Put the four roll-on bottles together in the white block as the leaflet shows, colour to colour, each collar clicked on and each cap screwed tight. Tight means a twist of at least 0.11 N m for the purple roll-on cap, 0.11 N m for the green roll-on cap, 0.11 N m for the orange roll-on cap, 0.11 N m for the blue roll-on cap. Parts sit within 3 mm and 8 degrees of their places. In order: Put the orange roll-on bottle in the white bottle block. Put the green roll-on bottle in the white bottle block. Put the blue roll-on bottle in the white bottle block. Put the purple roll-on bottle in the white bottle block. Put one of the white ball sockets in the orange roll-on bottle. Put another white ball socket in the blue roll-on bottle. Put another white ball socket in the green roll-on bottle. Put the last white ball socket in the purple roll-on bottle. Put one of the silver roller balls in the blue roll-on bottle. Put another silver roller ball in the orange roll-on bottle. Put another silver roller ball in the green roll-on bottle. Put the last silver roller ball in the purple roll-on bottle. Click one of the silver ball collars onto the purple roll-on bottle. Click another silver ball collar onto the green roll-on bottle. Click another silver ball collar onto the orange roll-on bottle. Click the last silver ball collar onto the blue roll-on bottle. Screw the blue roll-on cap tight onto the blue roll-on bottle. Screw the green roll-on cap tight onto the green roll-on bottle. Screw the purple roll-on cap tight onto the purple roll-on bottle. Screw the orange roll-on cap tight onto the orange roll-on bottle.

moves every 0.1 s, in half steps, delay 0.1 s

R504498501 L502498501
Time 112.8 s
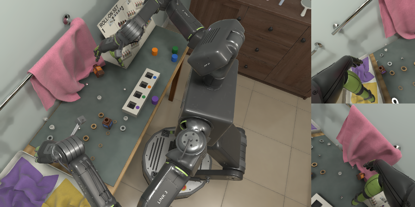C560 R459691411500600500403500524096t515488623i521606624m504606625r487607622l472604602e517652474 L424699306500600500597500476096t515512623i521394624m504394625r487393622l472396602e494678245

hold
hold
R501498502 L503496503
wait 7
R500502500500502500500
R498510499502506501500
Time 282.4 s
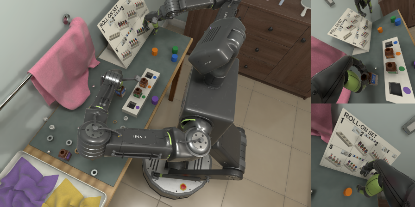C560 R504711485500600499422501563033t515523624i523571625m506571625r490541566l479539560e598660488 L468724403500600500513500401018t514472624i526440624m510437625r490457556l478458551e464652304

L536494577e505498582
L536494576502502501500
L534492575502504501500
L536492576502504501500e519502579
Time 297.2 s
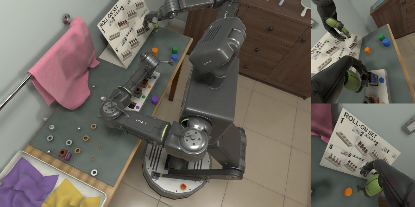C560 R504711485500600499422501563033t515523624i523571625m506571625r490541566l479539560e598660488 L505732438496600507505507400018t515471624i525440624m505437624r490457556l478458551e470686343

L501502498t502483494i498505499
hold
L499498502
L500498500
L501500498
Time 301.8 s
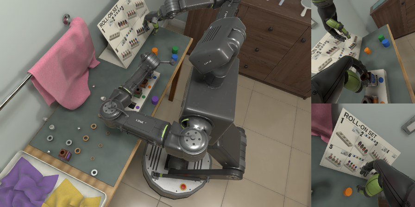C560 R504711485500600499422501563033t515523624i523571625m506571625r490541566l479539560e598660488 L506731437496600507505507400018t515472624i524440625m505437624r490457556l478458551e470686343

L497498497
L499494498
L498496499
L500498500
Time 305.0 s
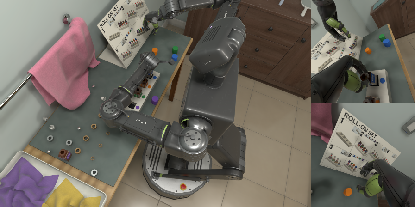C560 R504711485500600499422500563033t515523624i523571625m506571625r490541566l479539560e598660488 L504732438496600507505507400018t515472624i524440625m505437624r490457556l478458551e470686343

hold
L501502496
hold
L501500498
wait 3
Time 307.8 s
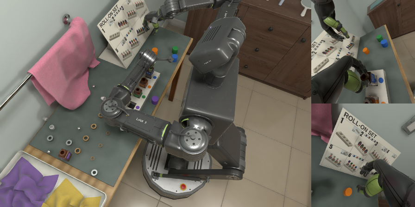C560 R504711485500600499422501563033t515523624i523571625m506571625r490541566l479539560e598660488 L505731438501600502502502400018t515472624i524440625m505437624r490457556l478458551e471685344

hold
hold
L501500498
hold
L501502498
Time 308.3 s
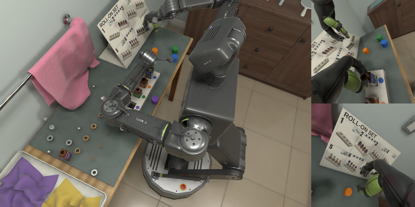C560 R504711485500600499422501563033t515523624i523571625m506571625r490541566l479539560e598660488 L505731439501600502502502400019t515472624i524440625m505437624r490457556l478458551e471686344

L501504498
L501506498
L501506498
L501506498
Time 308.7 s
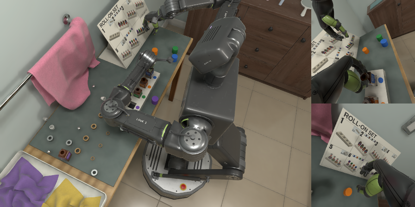C560 R504711485500600499422501563033t515523624i523571625m506571625r490541566l479539560e598660488 L505733439501600502502502400019t515472624i524440625m505437624r490457556l478458551e471686344

L501506498
L501508498
L499510498
L499510496
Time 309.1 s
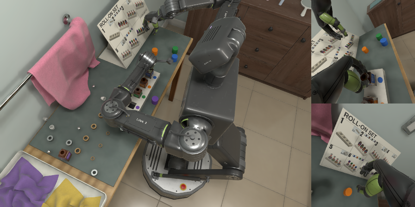C560 R504711485500600499422501563033t515523624i523571625m506571625r490541566l479539560e598660488 L505735439501600502502502400019t515472624i524440625m505437624r490457556l478458551e471688344

L501508496
L503508497
L502506499
L502504499
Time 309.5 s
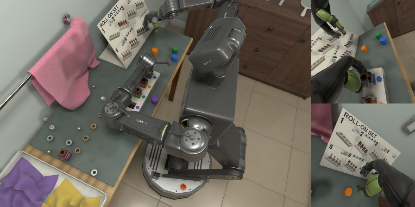C560 R504711485500600499422501563033t515523624i523571625m506571625r490541566l479539560e598660488 L505737438501600502502502400019t515472624i524440625m505437624r490457556l478458551e471689344

L502504499
L501498498
hold
L502498499
hold
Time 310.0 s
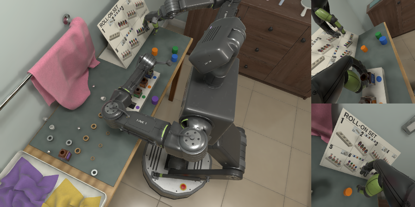C560 R504711485500600499422501563033t515523624i523571625m506571625r490541566l479539560e598660488 L505738439501600502502502400019t515472624i523440625m505437624r490457556l478458551e471689344

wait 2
Lt500487497i499505498m500508497
Lt500496499i500501499m500502499
Lt500501500i500499500m500499500
Lt500503500i500496500m500497500
Lt500505500i500493500m500495500
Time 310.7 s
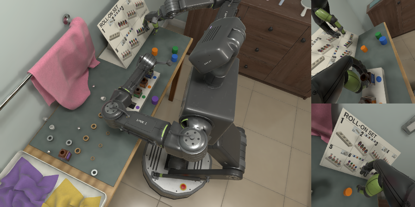C560 R504711485500600499422501563033t515523624i523571625m506571625r490541566l479539560e598660488 L505738439501600502502502400021t514474624i524439625m505436624r490457556l478458551e471689344

Lt501510500i500485500m501488500r500500503l500501501
Lt501507500i500488501r500501504l501502505
Lm501494501r500502507l500502504
Lt500501500r500501504l501502504
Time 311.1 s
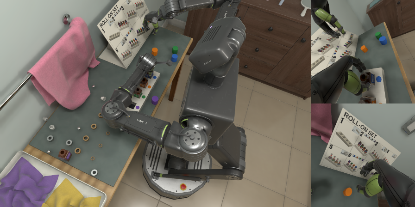C560 R504711485500600499422501563033t515523624i523571625m506571625r490541566l479539560e598660488 L505738439501600502502502400042t515482624i524425625m506425625r490458559l479460553e471689344

Lt500499500l500501505
Lt500499500r500500502
hold
Lr500500502
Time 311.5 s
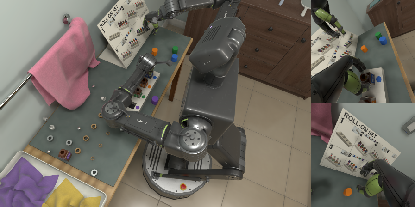C560 R504711485500600499422501563033t515523624i523571625m506571625r490541566l479539560e598660488 L505738439501600502502502400042t515482624i524424626m506425625r490458563l478461559e471689344

Lr500500502
L501496498r500501501
L501490498r500501501
L501480498r500501501
L503468497
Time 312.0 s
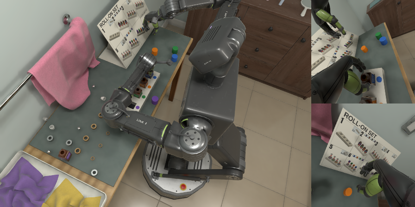C560 R504711485500600499422501563033t515523624i523571625m506571625r490541566l479539560e598660488 L505737439501600502502502400042t515481624i524424626m506425625r490459565l478461559e471689344

L503462497
L502466499
L502476499
L502486499
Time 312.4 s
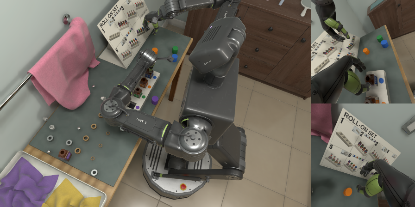C560 R504711485500600499422501563033t515523624i523571625m506571625r490541566l479539560e598660488 L505730439501600502502502400042t515481624i524424626m506425625r490460566l478461559e471686344

hold
hold
L499498496t500501500i500499500m500499500
L493496488500498500500t500507500i500494500m500493500
L483494477500494500500
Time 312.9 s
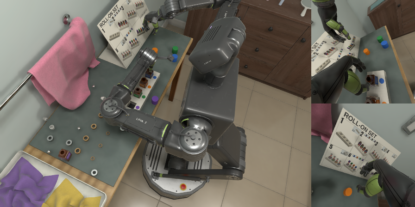C560 R504711485500600499422501563033t515523624i523571625m506571625r490541566l479539560e598660488 L505729438501600502502502400043t515482624i524424626m506424625r490460566l478461559e471685344

L469494459500488500500
L457492441498482499500
L446490428498478499500
L440490422500478500500e476490426
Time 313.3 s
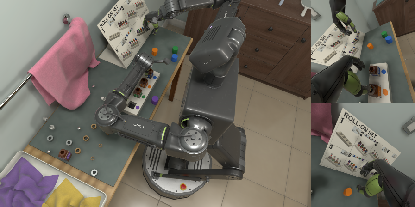C560 R504711485500600499422501563033t515523624i523571625m506571625r490541566l479539560e598660488 L498728429501600501513501401055t515488624i524419626m506418625r490460566l478461559e467685336

L436492421500476500500
L436492421498476499500
L438494422498476499500
L438496420498476499500
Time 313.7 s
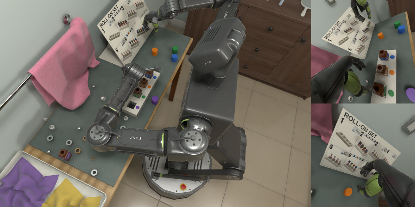C560 R504711485500600499422501563033t515523624i523571625m506571625r490541566l479539560e598660488 L484726412501600501530501405055t515488624i524419626m506418625r490460566l478461559e463684318

L438496422498476499500
L437494424500476500500e504488422
L435494423500476500500
L433492423498476501500
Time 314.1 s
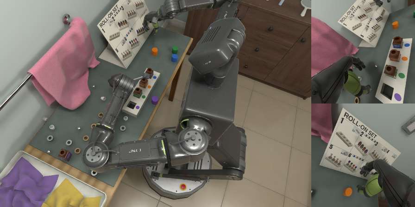C560 R504711485500600499422501563033t515523624i523571625m506571625r490541566l479539560e598660488 L470725395501600502547501412055t515488624i524419626m506418625r490460566l478461559e463683300

L436494419498476501500
L439496418500474500500
L437502417500474500500
L437506417498476499500e525492434
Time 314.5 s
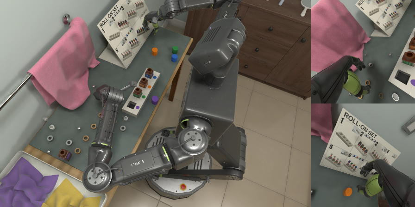C560 R504711485500600499422501563033t515523624i523571625m506571625r490541566l479539560e598660488 L455725378500600501563501423055t515488624i524419626m506418625r490460566l478461559e466682283

L439508416498476499500
L441506416500476500500
L443504419500476500500
L443506417498474499500
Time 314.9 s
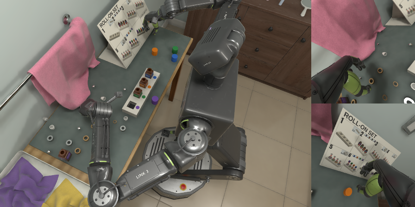C560 R504711485500600499422501563033t515523624i523571625m506571625r490541566l479539560e598660488 L442727360501600501576500435055t515488624i524419626m506418625r490460566l478461559e473681269

L441508418498474499500e527492460
L438510420499476502500
L438510420499476502500
L439512416500474500500
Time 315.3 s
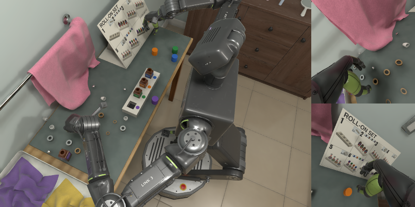C560 R504711485500600499422500563033t515523624i523571625m506571625r490541566l479539560e598660488 L429729342501600500587500451055t515488624i524419626m506418625r490460566l478461559e479680260

L441508418500474500500
L442508421499476502500
L451520435499480502500e508498492
L463534451500484500500
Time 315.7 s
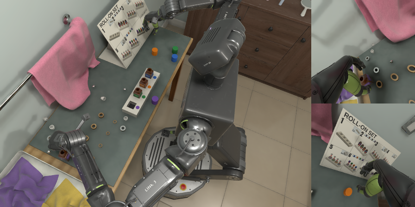C560 R504711485500600499422500563033t515523624i523571625m506571625r490541566l479539560e598660488 L416731325500600500595500467055t515488624i524419626m506418625r490460566l478461559e483680255

L477532469500490500500
L488524484498494499500
L495510495
L501502498
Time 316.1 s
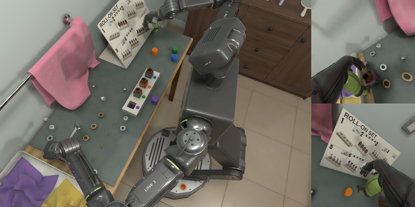C560 R504711484500600500422500563033t515523624i523571625m506571625r490541566l479539560e598659488 L411738320501600500597499474055t515488624i524419626m506418625r490460566l478461559e484681255

hold
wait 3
L500496500
hold
hold
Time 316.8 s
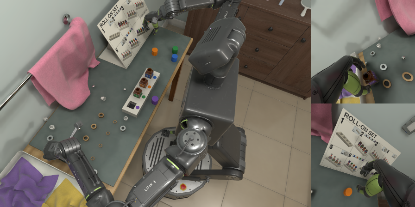C560 R504711485500600500422500563033t515523624i523571625m506571625r490541566l479539560e598659488 L411738320501600500597499474055t515488624i524419626m506418625r490460566l478461559e484681255

hold
L502504501
L501508502
L499516502501500502500
L499522502501502502500
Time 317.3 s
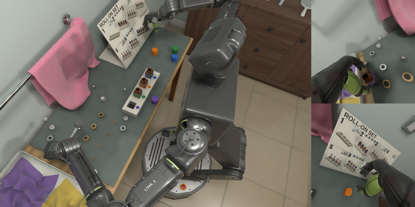C560 R504711485500600499422500563033t515523624i523571625m506571625r490541566l479539560e598659488 L411739320501600500597499474055t515488624i524419626m506418625r490460566l478461559e483682255

L500526500
L499522502
L501516502
L501510502
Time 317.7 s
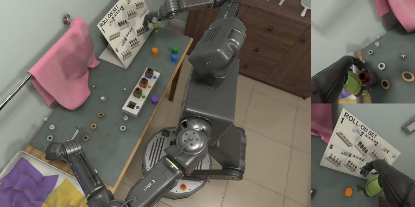C560 R504711484500600499422500563033t515523624i523571625m506571625r490541566l479539560e598659488 L410744320500600500596500473055t515488624i524419626m506418625r490460566l478461559e483684256

hold
hold
hold
Lt500494500i500505500m500505500
L501498498
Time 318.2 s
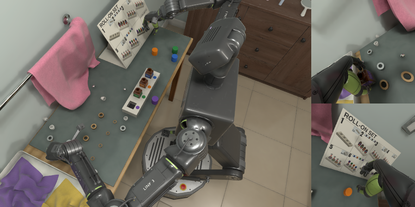C560 R504711485500600499422500563033t515523624i523571625m506571625r490541566l479539560e598659488 L411745321500600500596500473055t515488624i524419626m506418625r490460566l478461559e483685256

Li500505500m500505500
Lt500496500i500505500m500505500
Lt500497500i500506500m500505500
Lt500497500i500506500m500505500
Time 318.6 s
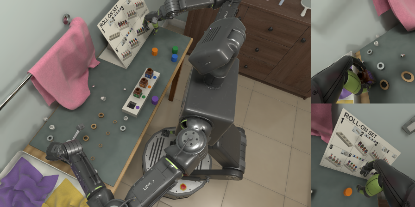C560 R504711485500600499422501563033t515523624i523571625m506571625r490541566l479539560e598659488 L410745321500600500596500473042t515482624i524425626m506425625r490460566l478461559e483685256

Lt500501500i500506500m500505500
Li500506500m500505500
Li500506500m500505500
Li500501500m500505500
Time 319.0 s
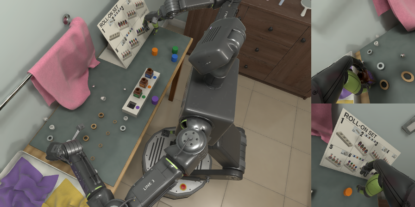C560 R504711485500600499422501563033t515523624i523571625m506571625r490541566l479539560e598659488 L410745321500600500596500473037t515483624i524432626m506431626r490460566l478461559e483685256

Lm500506500
Lt501490499i499506499m500504499
Lt502473494i498515496m499510495r500500497l501499498
Lt504458486i497521493m499517491
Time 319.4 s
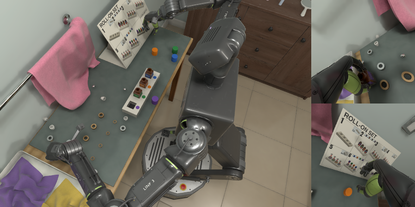C560 R504711485500600499422501563033t515523624i523571625m506571625r490541566l479539560e598659488 L410745321500600500596500473034t515483624i524434626m506434626r490460566l478461559e483685256

Lt504456483i497522491m499519490r500500497l501499497
Lt504455483i497524491m499520491r500500497
Lr500500497l500500498
Lr500500497l500500498
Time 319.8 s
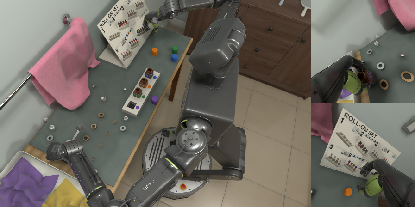C560 R504711485500600499422501563033t515523624i523571625m506571625r490541566l479539560e598659488 L411745321500600500596500473032t515481624i525435626m505434625r490460562l479460556e483685256

Lt505456482r500500497l500500498
hold
Lr500499497l500499498
hold
hold
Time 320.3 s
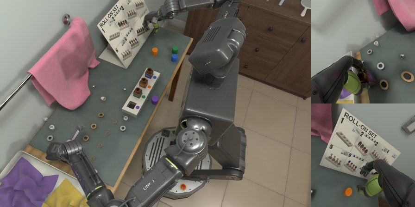C560 R504711485500600499422501563033t515523624i523571625m506571625r490541566l479539560e598659488 L410745321500600500596500473032t514481624i525435626m505434625r490460559l479460554e483685256

L502488501m500521490r500499499l500499498
L505474503
L512456509
L524448519499502502500t506456482r499499499
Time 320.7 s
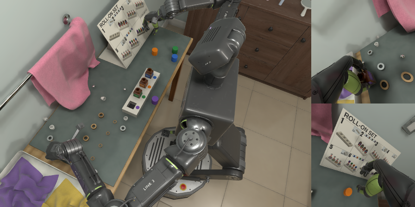C560 R504711485500600499422501563033t515523624i523571625m506571625r490541566l479539560e598659488 L411743321500600500596500473032t514481624i525435626m505434625r490458557l478458551e483684256

L540458537
L554478553500502500500
L563492560501504498500e488498513
L565496560
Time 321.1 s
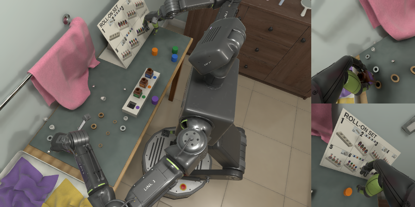C560 R504711484500600500422500563033t515523624i523571625m506571625r490541566l479539560e598659488 L419735329499600500596501472032t514481624i525435626m505434625r490458556l478458551e483682256

L565494560500502500500
L567494561500504500500
L569490561
L571488562500504500500e471504538
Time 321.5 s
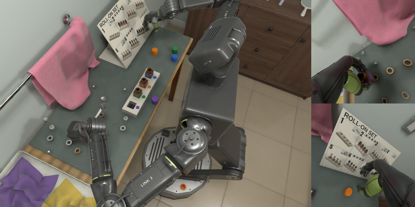C560 R504711485500600499422501563033t515523624i523571625m506571625r490541566l479539560e598659488 L433734342499600500595501470031t514481624i525435626m505434625r490458556l478458551e479684261

L569488561
L567488559501504498500t507456482i495524490
L567492559
L567498559500502500500
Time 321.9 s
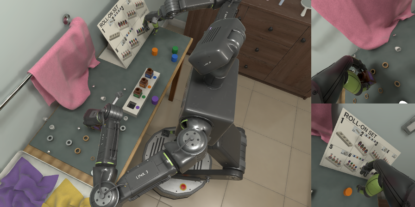C560 R504711485500600499422501563033t515523624i523571625m506571625r490541566l479539560e598660488 L447732356499600500595501467031t514481624i525435626m505434625r490458556l478458551e473685270

L568494557500504500500e471508571
L568490555
L565490558500504500500
L564494564
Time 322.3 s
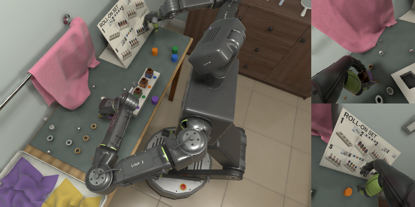C560 R504711485500600499422501563033t515523624i523571625m506571625r490541566l479539560e598660488 L462731369499600500594501465031t516481624i523434626m505435625r490458556l478458551e467688285

L559496567501502498500t504456482m501519491
L555500566501502498500e493508597
L550508554500502500500
L541514540
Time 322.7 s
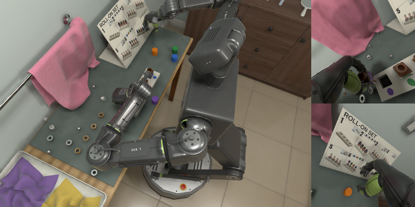C560 R504711485500600499422501563033t515523624i523571625m506571625r490541566l479539560e598660488 L475731384500600500593500464031t516481624i523435626m507435625r490458556l478458551e464690306

L527520522
L513520507
L502512499t503456482
hold
